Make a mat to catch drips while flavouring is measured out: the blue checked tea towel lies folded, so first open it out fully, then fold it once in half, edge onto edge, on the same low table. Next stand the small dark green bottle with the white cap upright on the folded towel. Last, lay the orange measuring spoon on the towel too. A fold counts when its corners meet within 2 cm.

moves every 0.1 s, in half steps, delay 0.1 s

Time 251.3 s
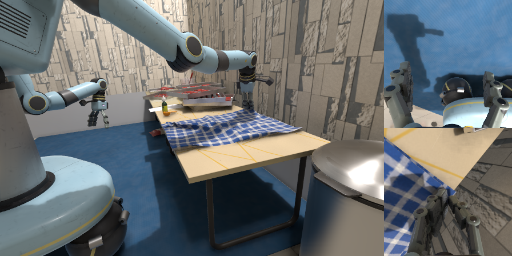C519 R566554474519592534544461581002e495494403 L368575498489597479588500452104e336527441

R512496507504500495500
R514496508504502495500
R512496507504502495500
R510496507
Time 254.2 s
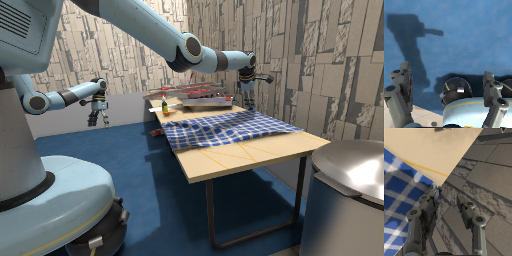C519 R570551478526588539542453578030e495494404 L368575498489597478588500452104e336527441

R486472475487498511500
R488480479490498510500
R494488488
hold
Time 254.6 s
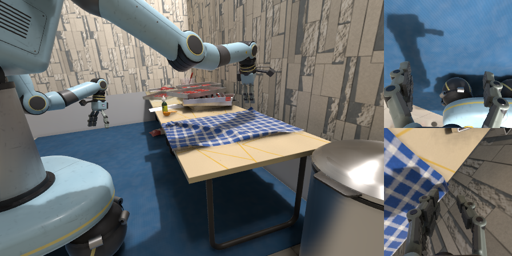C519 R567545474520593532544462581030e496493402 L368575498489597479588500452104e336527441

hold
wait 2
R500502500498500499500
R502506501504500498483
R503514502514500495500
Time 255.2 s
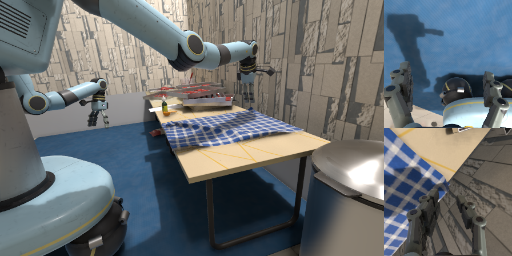C519 R567545473520593532544463582030e497493402 L368575498489597479588500452104e336527441

R506524502523498489470
R508530503529498487500
R509530504527500487500
R508526509516500492500
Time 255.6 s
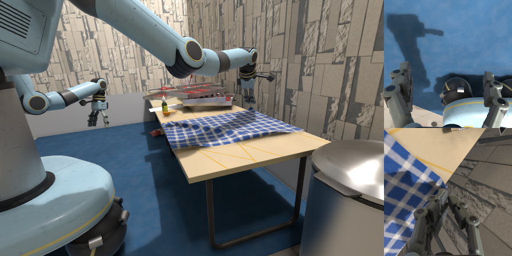C519 R568548474524587543541451577001e495498395 L368575498489597478588500452104e336527441

R508524513508500496500
R511520515
R509518514
R509512514
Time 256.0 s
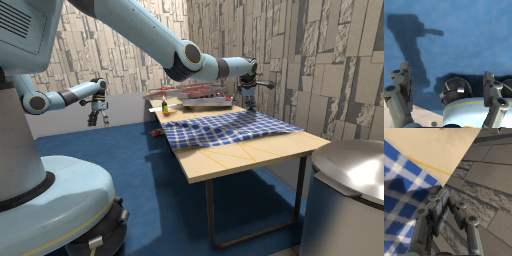C519 R570554477528581552539441571000e494499396 L368575498489597479588500452104e336527441

R506510512
R506510512
R505512511
R505512506
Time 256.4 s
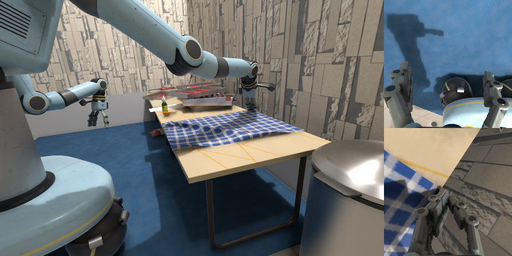C519 R572557479528581552539441571000e495496401 L368575498489597479588500452104e336527441

R503510502
hold
hold
hold
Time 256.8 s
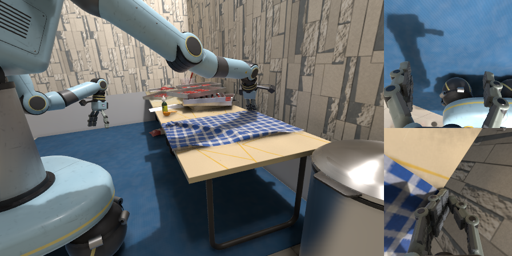C519 R572558480528581552539441571000e495494403 L368575498489597479588500452104e336527441

R500498500
R500492500
R498484499499500502510
R496478495496500502500
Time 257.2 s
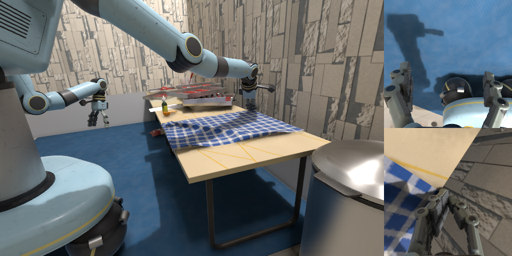C519 R572557480528581552539441571000e495494403 L368575498489597479588500452104e336527441

R492468487488500506526
R483460475477500511500
R480456470472500511514
R479464472475502511500
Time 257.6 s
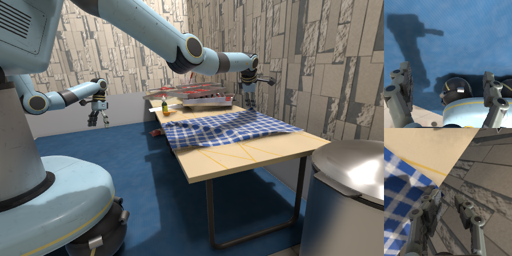C519 R570551478525586544541449576026e496494401 L368575498489597479588500452104e336527441

R484476481481502509500
hold
R498498499
hold
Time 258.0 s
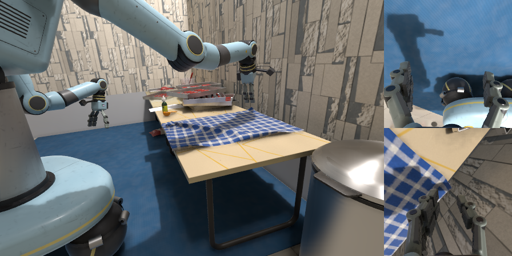C519 R567545473520593532544462581031e496493402 L368575498489597479588500452104e336527441

hold
hold
R503504502506498499486
R508510506511498495475
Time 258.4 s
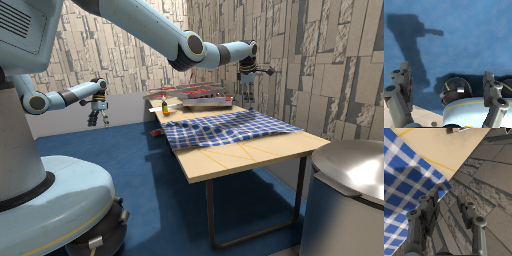C519 R567545473520593532544463581031e496493402 L368575498489597479588500452104e336527441

R515518511519500491500
R521522515527500487479
R524524515529500487500
R522528514527500487500
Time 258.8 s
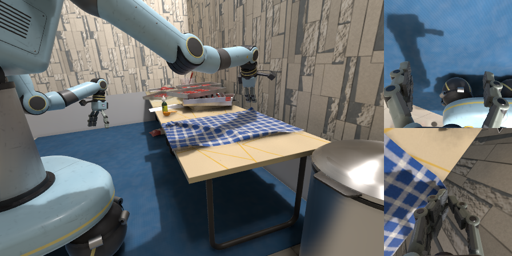C519 R569547475523588541542453578001e496495399 L368575498489597479588500452104e336527441

R518530513517500490500
R513530509509500494500
R510524510
R508522506503500500500
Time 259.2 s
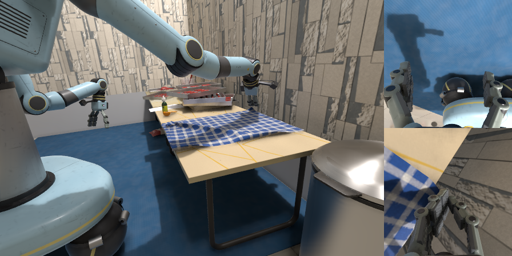C519 R574554479530578555537438569000e496496398 L368575498489597479588500452104e336527441

R507518508
R505516504
R505512504
R504512501
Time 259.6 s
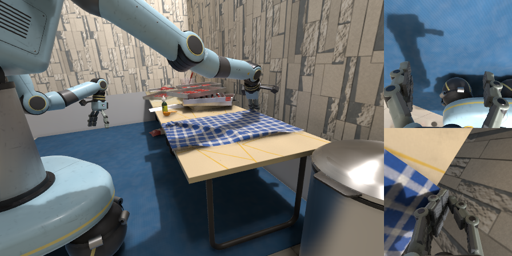C519 R575558480530578556537437568000e496493402 L368575498489597479588500452104e336527441

R502512501
R500512500
hold
R502504501
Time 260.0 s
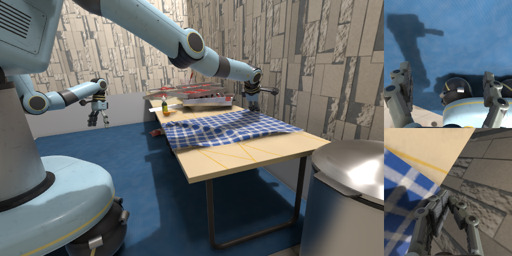C519 R575560480530578555537437568000e497491405 L368575498489597479588500452104e336527441

hold
hold
hold
R500504500
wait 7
R500500500
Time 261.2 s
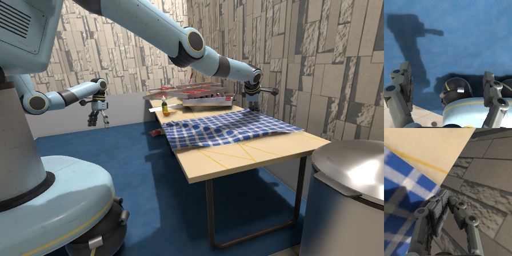C519 R576560480530578555537437568000e497490405 L368575498489597479588500452104e336527441

R500496500
R502488501
R502476501500500500510
R500466497497500500500
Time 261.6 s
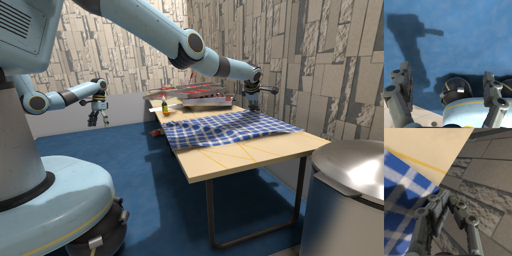C519 R575558480530578555537437568000e497491404 L368575498489597478588500452104e336527441

R493464492493500502524
R485466489486500505500
R476470482480500510514
R471472479473500513500
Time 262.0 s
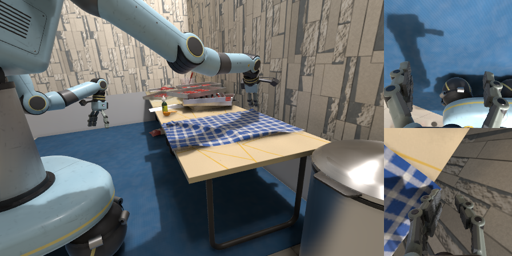C519 R573551478528582549539443573026e496494400 L368575498489597479588500452104e336527441

R471474476472500514500
R476480482477500511500
R484488488484500508500
R491496496
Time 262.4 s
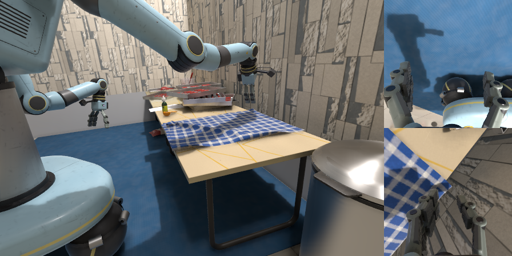C519 R568545474521592534543460581031e497494401 L368575498489597479588500452104e337527441

hold
hold
R500500500500500500500
R500498500 L500500500
R502486501e499484502 L502488501e500488500
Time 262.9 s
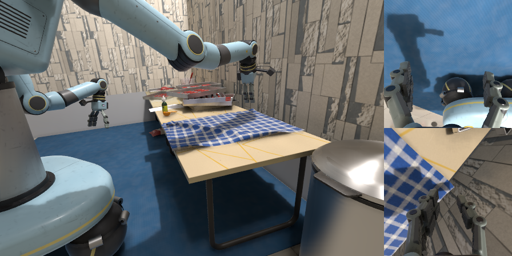C519 R567545473519593532544462582031e497493402 L368575498489597479588500452104e336527441

R500466503e498460503 L502470504503500500500e502470501
R500448503501500498500e496442505 L502456504e500456500
R500450500e495438504 L500454500e500452500
R500462497e496438505 L498460496e498454499
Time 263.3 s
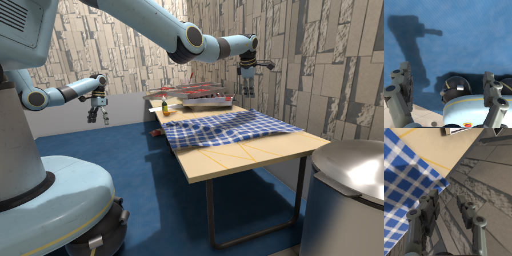C519 R567538474520592533544462581031e496486403 L368568499489597480588500452104e337522442

R500476497e495438506 L498472496e498454499
R498494496499500502500e495460506 L498490496497500500500e498472499
R497506498
L498504499
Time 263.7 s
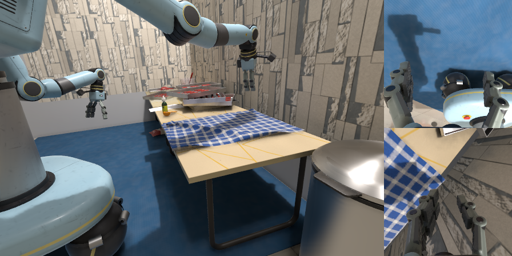C519 R567532474520593532544462581031e495474404 L368562498489597479588500452104e337513441

hold
hold
R491502498500506500500
R478504493500512503504
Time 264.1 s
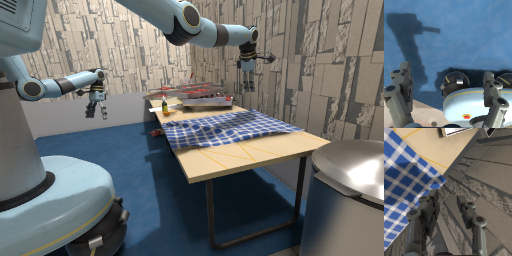C519 R567533473519593532544463582031e495474404 L368562498489597478588500452104e336513441

R455506490502520507500
R439508485503528510503
R429512482502532511500
R427512481503534512500
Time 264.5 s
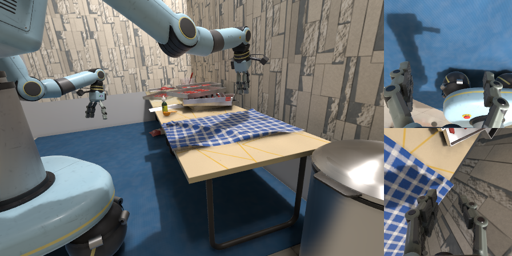C519 R559533471520593530557464574036e491484398 L368562498489597478588500452104e336513441

R424512482503534512500
R424512482503534512503
R424512482502536514500
R424512482502536514500
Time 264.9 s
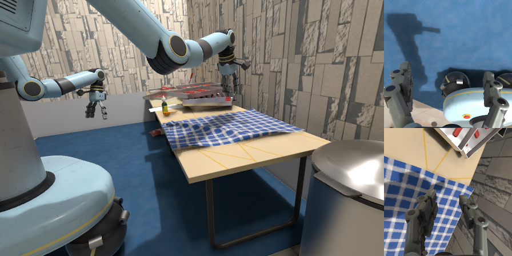C519 R543535468520594528576467556040e484495389 L368562498489597478588500452104e336513441

R424512482502536514500
R424512482503536512504
R424510482502534511500
R423512483501534513500
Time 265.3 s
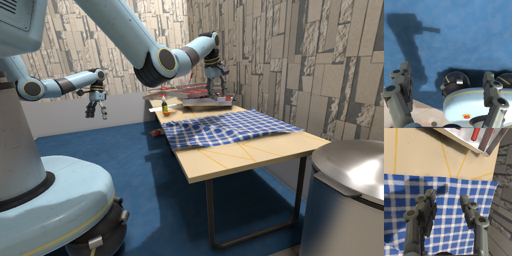C519 R527537464519595525590473533044e475502384 L368562498489597478588500452104e336513441

R423512483502536514500
R424512482503536512504
R424512482503536512500
R424512482502536514500
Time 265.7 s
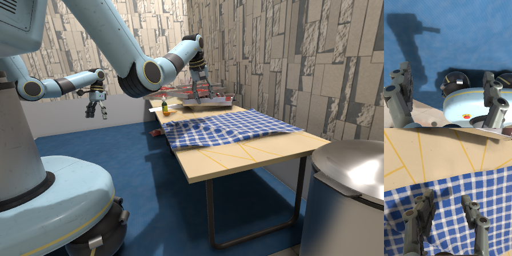C519 R513539460517596522597480512045e465508380 L368562498489597478588500452104e336513441

R424510482501534513500
R423510483502534511503
R425512484503536512500
R426512483503536512500
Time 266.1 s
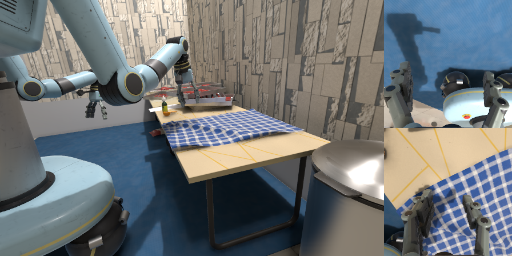C519 R494541456514597520598489483050e452513378 L368562498489597478588500452104e336513441

R429510482502534511500
R432510485502530511500
R449510488501522508500
R469506492501514506500
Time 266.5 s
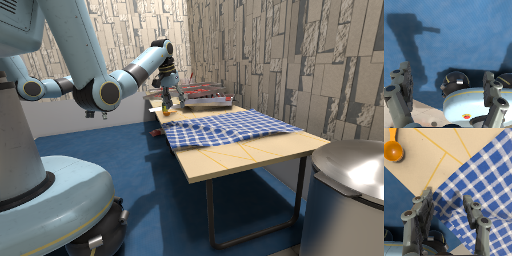C519 R479543452511598519591497459050e436515376 L368562498489597478588500452104e336513441

R485502497500508503500
hold
hold
hold
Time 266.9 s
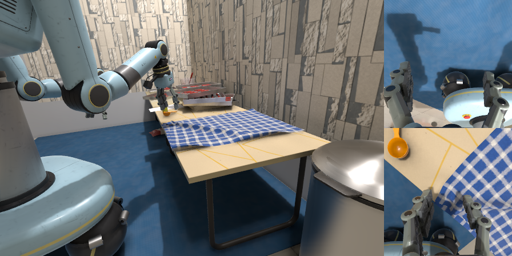C519 R475544451510598519588500452050e431515376 L368562498489597479588500452104e336513441

R496500512498500503500
R493496530498498506500
R488488553496498512500
R482484571494498515500
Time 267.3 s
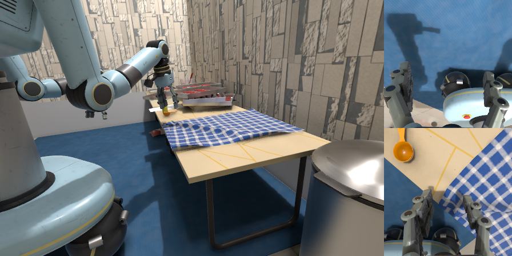C519 R474543455507598517588502453050e432515380 L368562498489597479588500452104e336513441

R477480585493498517500
R478480588493498517500
R476482589492500514500
R474486590493500510500
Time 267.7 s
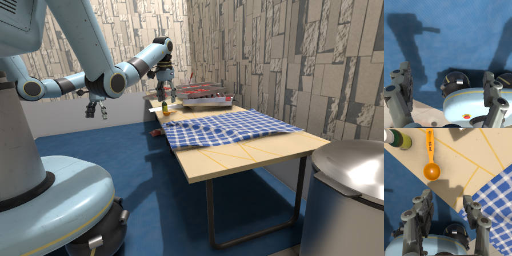C519 R470539471496599512588509453050e435509399 L368562498489597479588500452104e336513441

R472490591496500502500
R472494589497500498500
R472496586497500498500
R474496580497500498500
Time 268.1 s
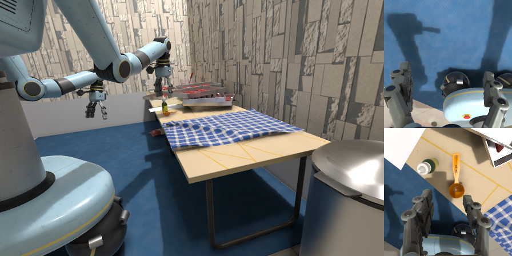C519 R463537492493600506588509453050e435499416 L368562498489597479588500452104e336513441

R481498560498500496500
R486500539
R496502519
hold
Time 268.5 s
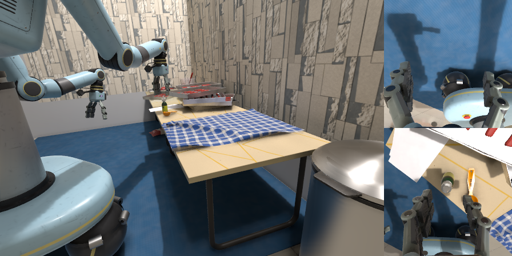C519 R459536504495600504588506453050e436490427 L368562498489597479588500452104e336513441

hold
hold
R500516503498500499500
R500532507496500495500
